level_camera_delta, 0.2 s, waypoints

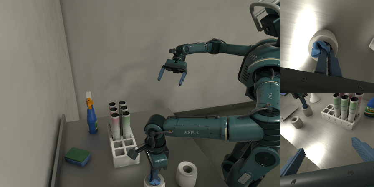R 159 420 965, -40 60 -69, -87 0 50, 110. L 51 579 492, 0 100 -1, -26 1 97, 6. Camera 668, 0 46 89, 100 0 0

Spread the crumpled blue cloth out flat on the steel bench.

L500500500500500500495
